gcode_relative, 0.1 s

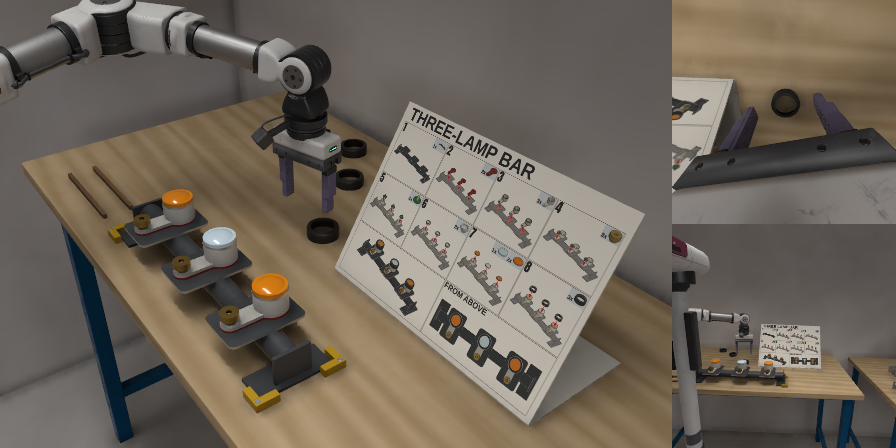R 759 -199 95, -1 0 -100, -25 97 0, 78. Base. Camera 179 -1072 711, 50 68 -54, 80 -59 -1

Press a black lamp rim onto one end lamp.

G91 G1 X9.1 Y0.7 Z-9.5
